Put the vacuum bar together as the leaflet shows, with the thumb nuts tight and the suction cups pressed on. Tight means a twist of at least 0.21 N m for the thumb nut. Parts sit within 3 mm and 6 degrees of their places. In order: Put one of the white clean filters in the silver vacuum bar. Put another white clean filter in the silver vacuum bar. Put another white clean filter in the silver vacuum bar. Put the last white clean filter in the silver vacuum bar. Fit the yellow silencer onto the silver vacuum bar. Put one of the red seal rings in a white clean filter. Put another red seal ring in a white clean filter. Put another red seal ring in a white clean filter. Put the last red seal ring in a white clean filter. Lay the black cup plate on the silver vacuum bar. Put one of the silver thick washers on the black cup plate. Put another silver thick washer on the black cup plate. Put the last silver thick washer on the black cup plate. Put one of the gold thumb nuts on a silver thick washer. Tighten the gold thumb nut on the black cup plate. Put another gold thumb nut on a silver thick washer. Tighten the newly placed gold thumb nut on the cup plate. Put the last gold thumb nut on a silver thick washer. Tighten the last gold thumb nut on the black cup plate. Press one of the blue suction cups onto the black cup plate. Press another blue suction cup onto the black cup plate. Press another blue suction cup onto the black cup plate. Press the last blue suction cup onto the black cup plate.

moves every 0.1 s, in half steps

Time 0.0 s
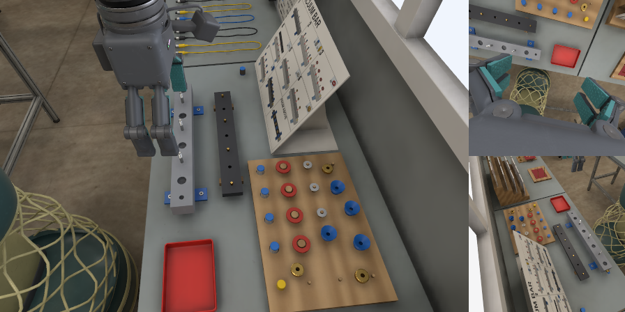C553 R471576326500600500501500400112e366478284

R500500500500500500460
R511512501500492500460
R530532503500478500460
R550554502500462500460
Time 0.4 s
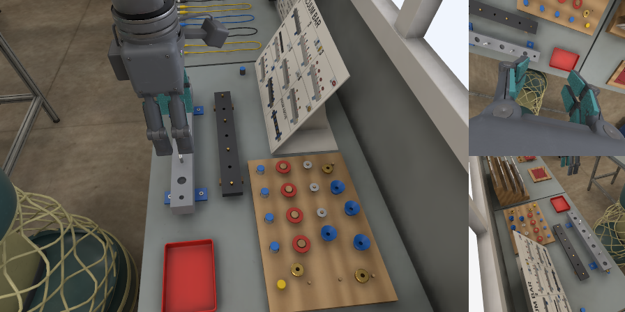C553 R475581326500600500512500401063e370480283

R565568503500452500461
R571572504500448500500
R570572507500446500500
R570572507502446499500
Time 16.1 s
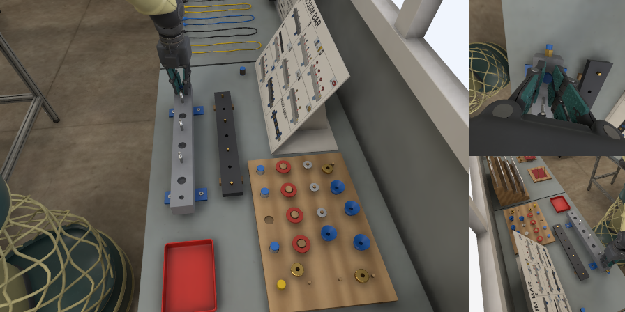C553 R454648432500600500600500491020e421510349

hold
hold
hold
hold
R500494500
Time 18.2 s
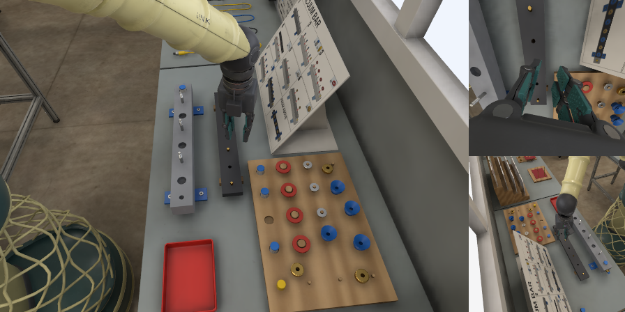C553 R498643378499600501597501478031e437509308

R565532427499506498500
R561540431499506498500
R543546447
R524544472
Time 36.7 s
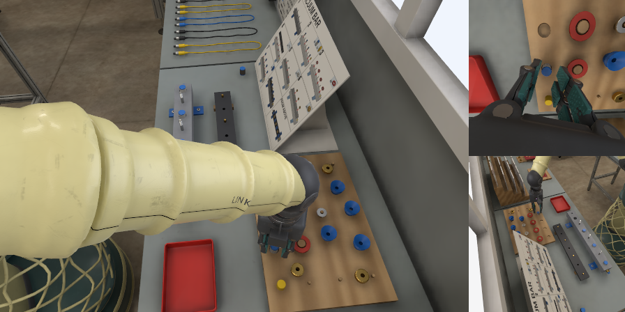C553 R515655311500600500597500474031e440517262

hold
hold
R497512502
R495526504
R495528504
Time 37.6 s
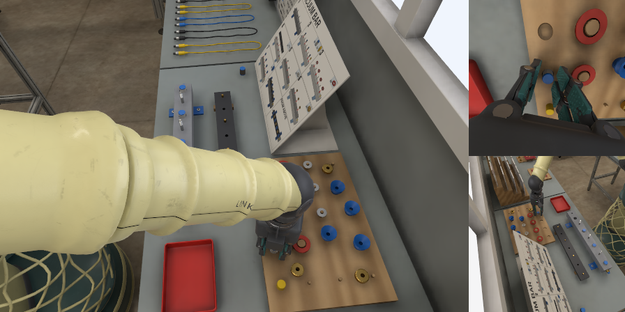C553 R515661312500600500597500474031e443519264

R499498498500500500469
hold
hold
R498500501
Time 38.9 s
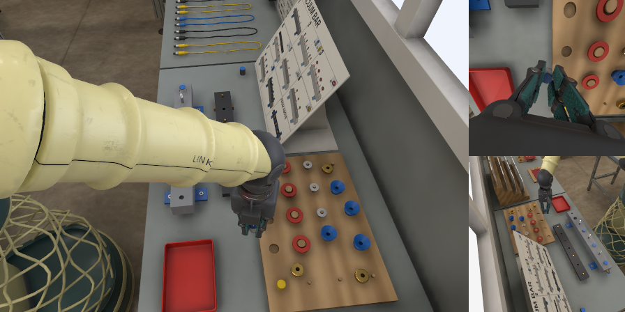C553 R501649321501600500598499479016e433508267

R416466554500492500500e459460519
R418470558500492503500e463464524
R421474561500492503500e466468528
R419476562501490502500e466468528
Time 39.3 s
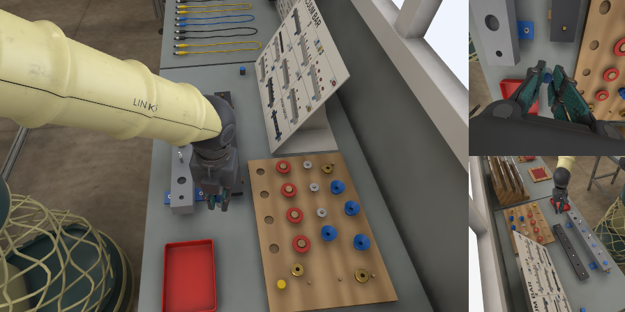C553 R483643334501600500599499485016e424500274

R417478559501492502500e466468528
R418486558501492502500e471474532
R424500555501492502500e478482537
R445516540e495492536
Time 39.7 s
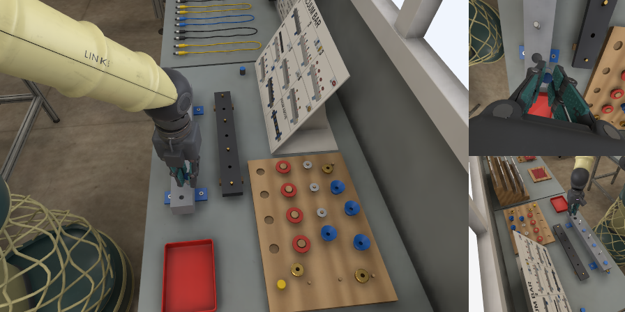C553 R466640346501600500600499491016e417493282

R467526523e507502530
R486520511e508504514
Re504504502
hold
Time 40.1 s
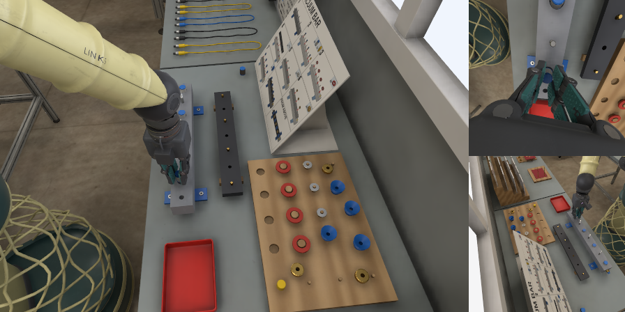C553 R461644350500600500600500491016e418493286

hold
hold
R502502499
R502504499
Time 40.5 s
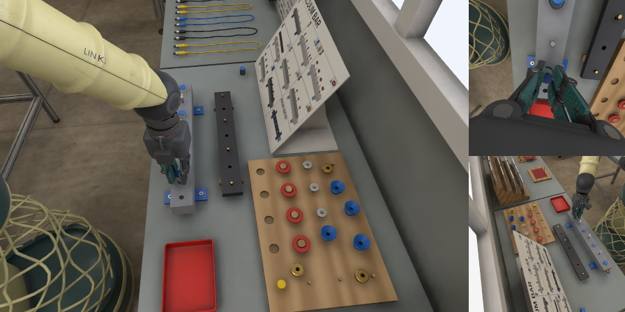C553 R461644349500600500600500491016e418493286

R501508502
R501512502
R500512500
R499510498
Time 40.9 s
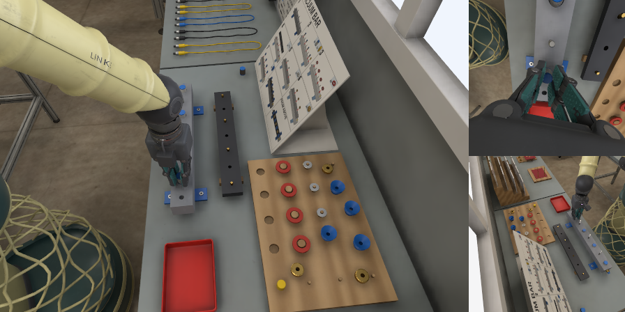C553 R462647349500600500600500491016e420494288

R500510500
R498510501
R498508501
R500500500
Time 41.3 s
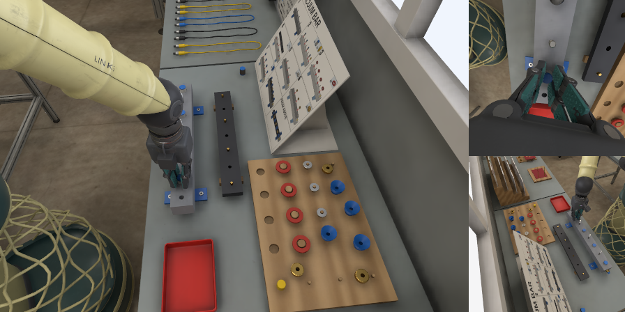C553 R462648349500600500600500491016e421495289

hold
hold
hold
hold
hold
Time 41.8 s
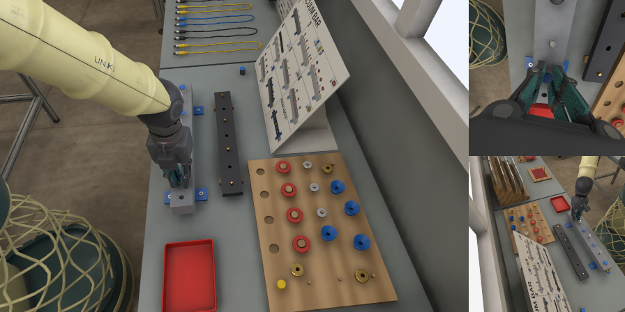C553 R462648349500600500600500491016e421495289

R498500501500500500515
hold
R500502500
R500500500
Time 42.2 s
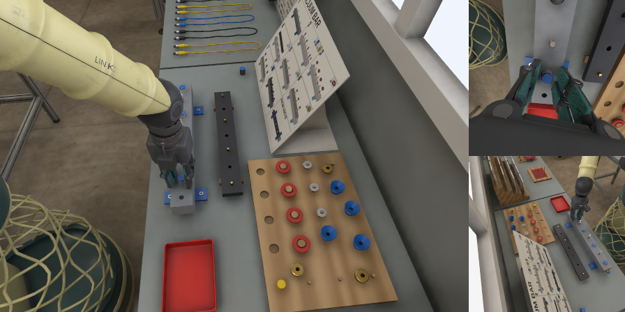C553 R462648349500600500600500491031e421495289

hold
hold
R500496500
R502480499
R505464494
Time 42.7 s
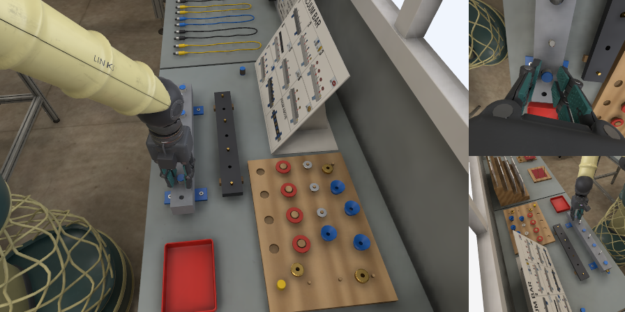C553 R462647349500600500600500491031e420494288

R519468478500504500500
R538482458500508500503
R559496439500512500500
R571500428500516500500
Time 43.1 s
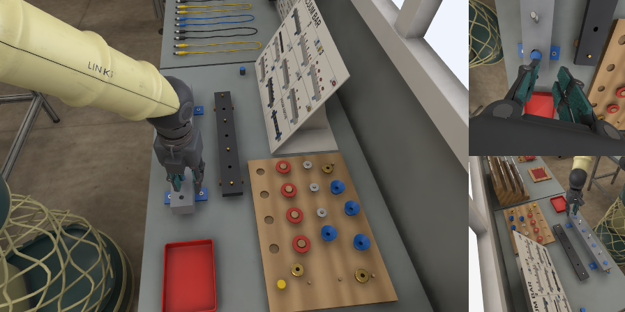C553 R470642341500600501599500486034e419495278

R574502426499518498495
R577504426499518498500e518522458
R574506426497518500500e520524457
R573508421497516500500e519524463
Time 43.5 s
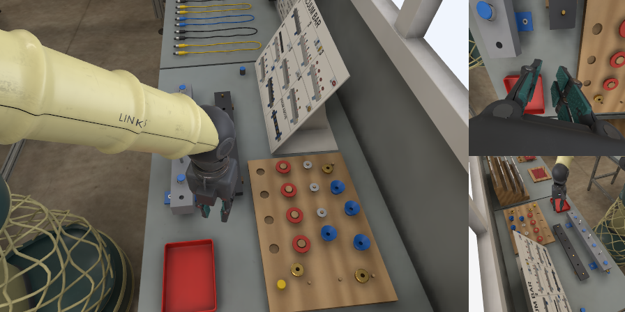C553 R487643324500600501596501472029e423500268

R573506424499516498500
R573506427499518498500
R573510427499518498500
R573516427499518498500
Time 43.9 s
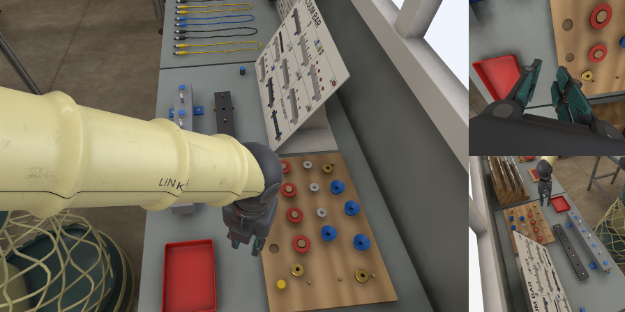C553 R503645307500600501592501460029e427506260

R570522427499518498500
R563530434499516498500e533540477
R546540455e533538484
R526542475499502498500
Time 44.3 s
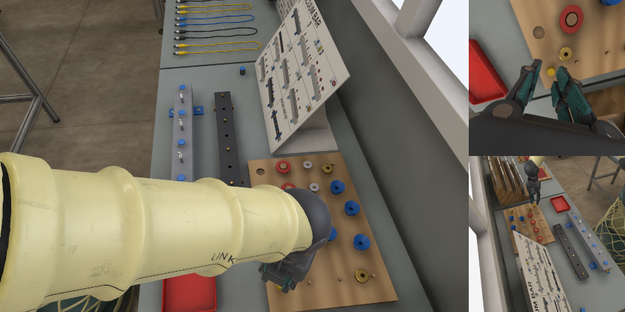C553 R516652293500600500587501451029e434514255

R511526491
R500506500
hold
hold
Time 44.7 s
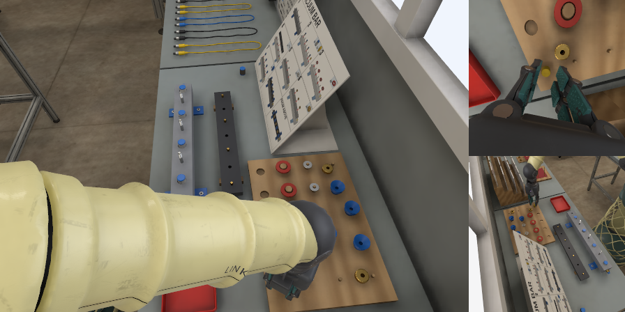C553 R517655292500600500587500451029e436516255

R497510502
R494518502
R494522502
R496522501
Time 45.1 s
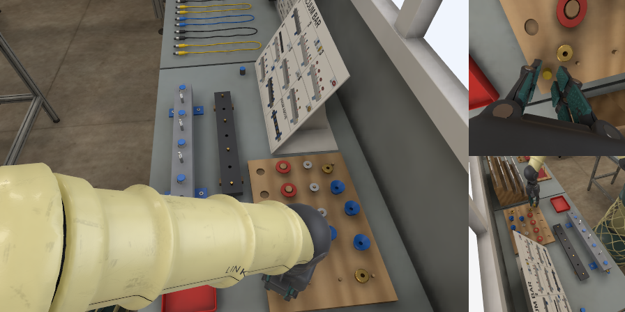C553 R517658292500600500587500451029e438517256

R497518500
R500514500
hold
hold
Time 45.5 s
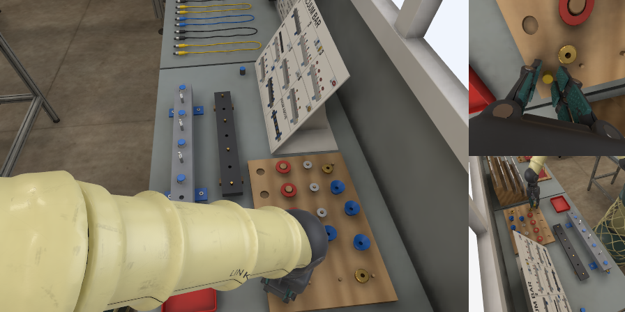C553 R517662292500600500587500451029e439519257

R498498501500500500471
hold
hold
hold
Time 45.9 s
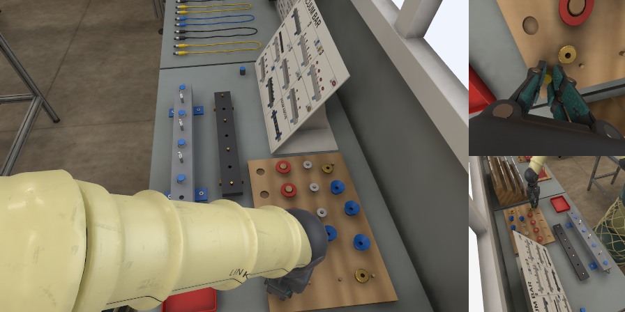C553 R517662292500600500587500451013e439519257

hold
R498500501
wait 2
R497480502
R493462508
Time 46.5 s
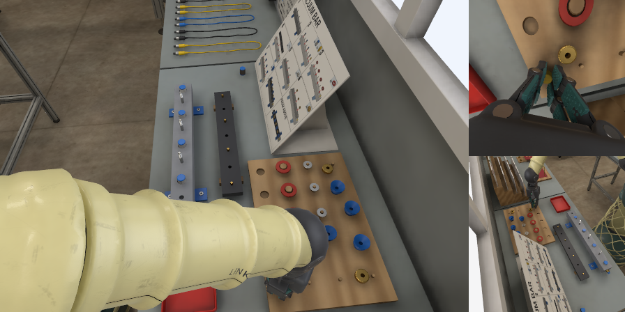C553 R517660292500600500587500451013e438518257

R473456523500494500500
R450460543500488500500
R435464557500484500500e464460512
R427466563498482501500e464462515
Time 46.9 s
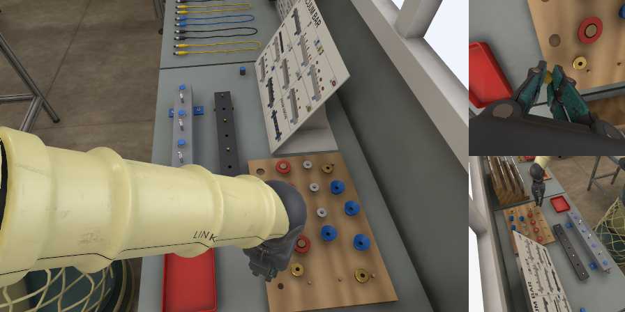C553 R507652300501600500591499458013e431510259

R423468567500482503500
R419472569501480502500
R417474569501480502500
R415472567501480502500
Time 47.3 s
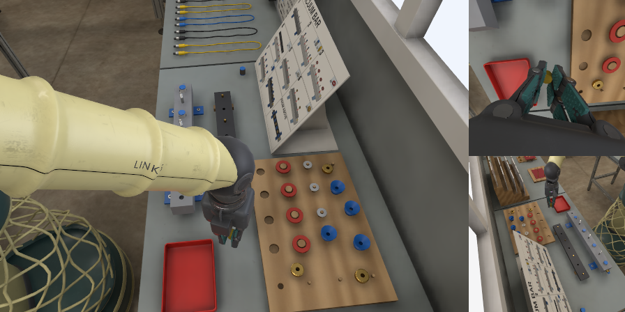C553 R490645315501600500596499471013e423501264

R415474570501480502500
R417480569501480502500e470472523
R418490568501482502500e481478527
R424500565501482502500e488484534
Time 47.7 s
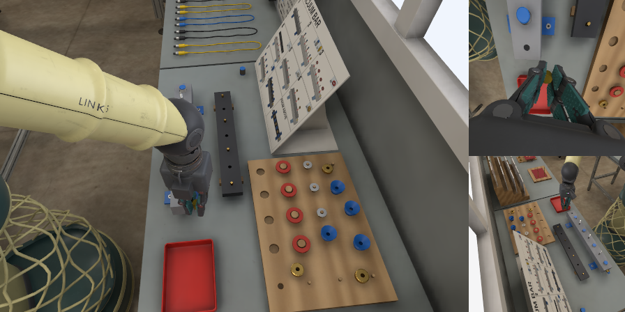C553 R471641330500600500599499486013e416494271

R443516551501488502500e502494536
R466528534e511504531
R485522514e512506516
Re504504502
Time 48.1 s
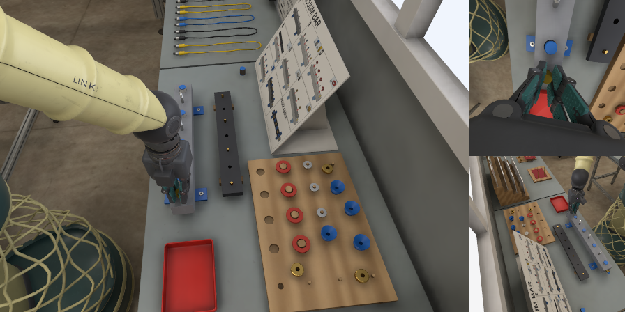C553 R463646338500600500600500491013e417494278

R498498501500500500500
hold
hold
R501502502
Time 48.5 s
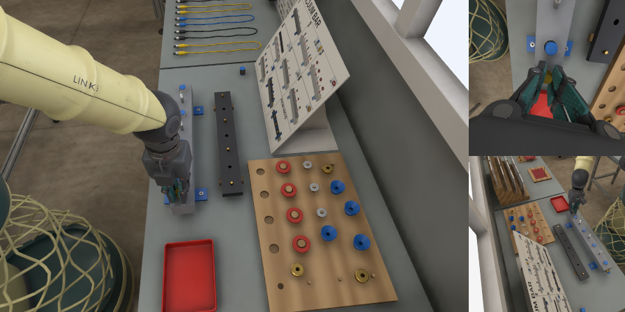C553 R463645338500600500600500491013e417494279

R501502502
R501506502
R500510500
R498510501
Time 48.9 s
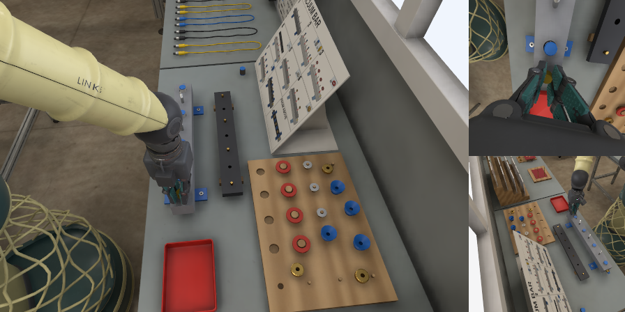C553 R463647338500600500600500491013e418494280

R498512501
R498510501
hold
hold
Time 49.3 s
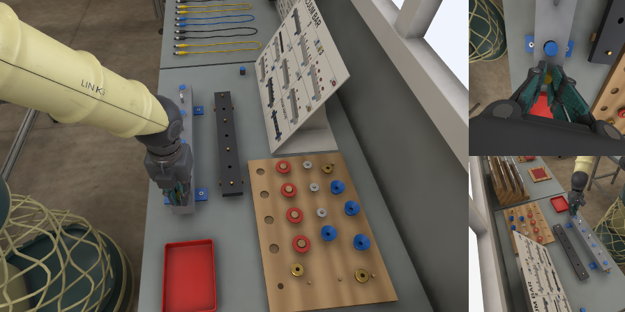C553 R463648338500600500600500491013e419494281

R500502503
R500500503
hold
R500498503
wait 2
R500498503502500499516
hold
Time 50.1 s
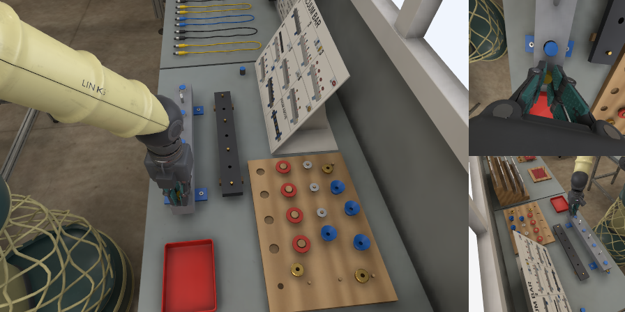C553 R463648338500600499600500491014e419494281

hold
hold
hold
hold
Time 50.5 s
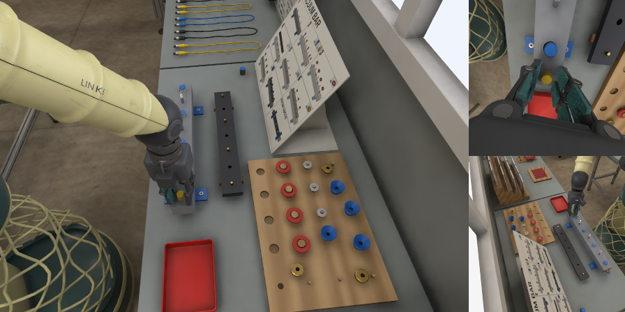C553 R463648338500600500600500491029e418494281

R500476500
R503454500
R517456502
R538474506500502500521
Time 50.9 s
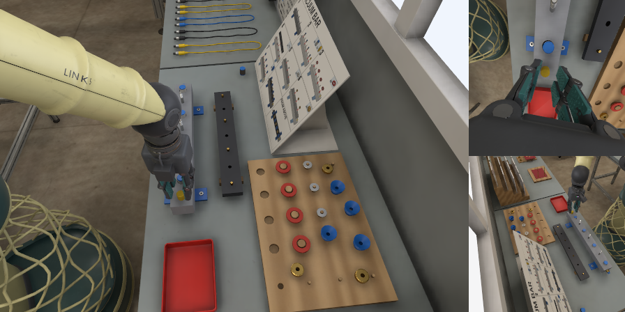C553 R464640338500600500600500491029e415493276

R567492512498506501500e533522497
R589504515500508500500
R599512515500508500500
R602516515500508500500
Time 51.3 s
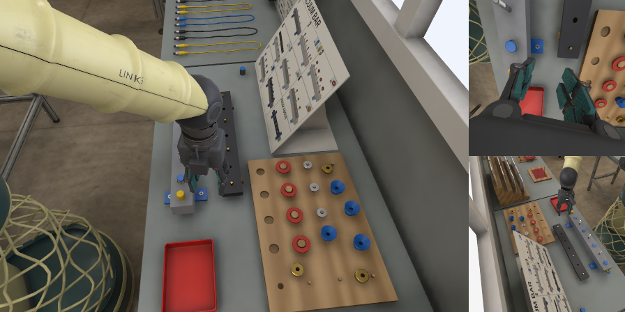C553 R482641341499600500599501486050e425499277

R602518515502508499500
R601520513500508497500
R601522516499508498500
R601524521500508497500
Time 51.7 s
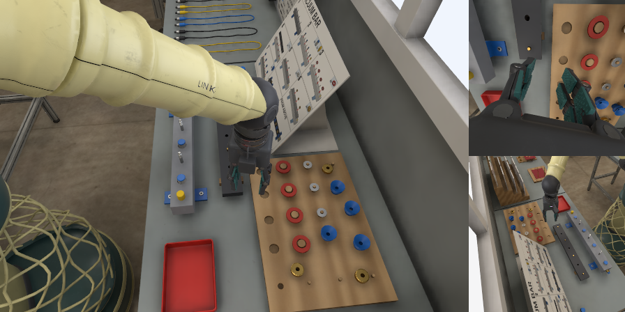C553 R505645344499600500598501480050e437509283

R600528519500508497500
R594534514500508497500e555560526
R570538512e546552520
R543538507500502497500
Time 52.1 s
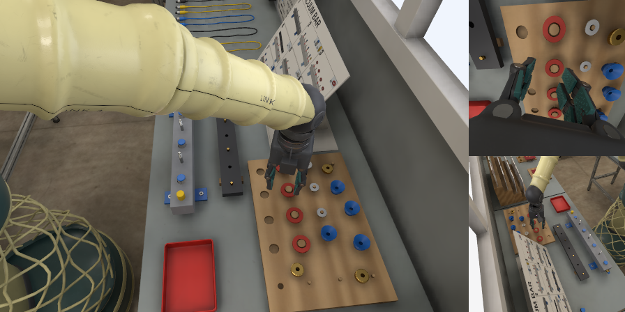C553 R525652347499600500597501475050e449522289

R519522505
hold
hold
hold
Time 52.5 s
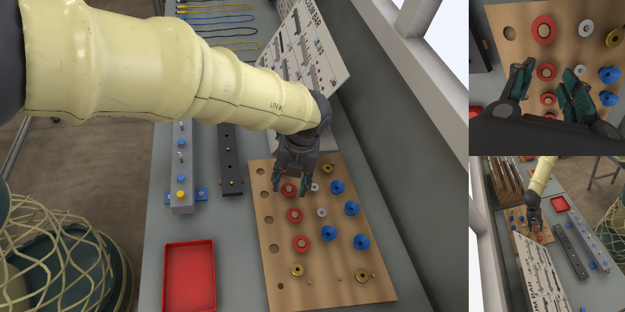C553 R527655348500600500597500475050e451524291

R497510500
R497520500
R497522500
R498516501
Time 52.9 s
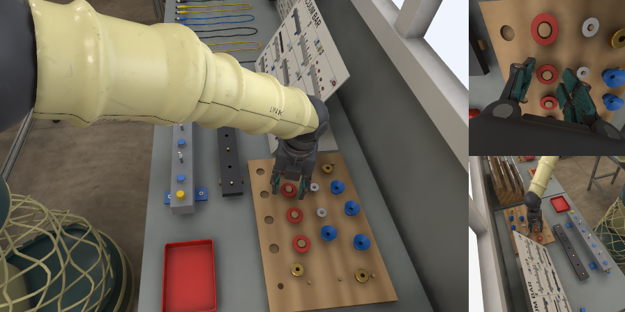C553 R527659348500600500597500475050e452525291

R498508501
hold
hold
R500500500500500500460
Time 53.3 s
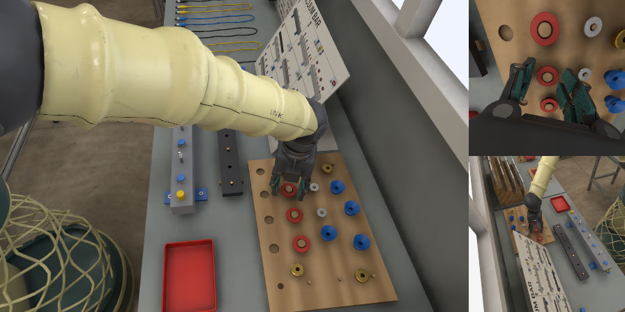C553 R527660348500600500597500475050e452526292

R500500500500500500460
R498498501500500500460
R498498501500500500464
hold
hold
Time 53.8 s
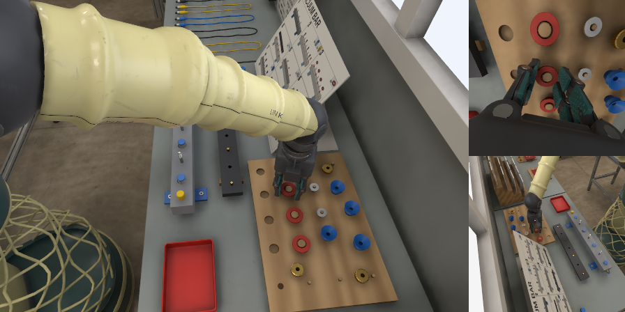C553 R527660348500600500597500475035e452526292

hold
hold
R498480501
R494460505
R477456523
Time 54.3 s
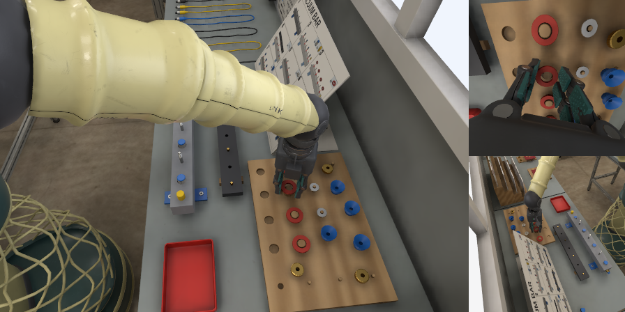C553 R526656348500600500597500475035e451524291

R458464544500498500500
R446470564498496501500
R437472576498496501500
R432476579500494500500
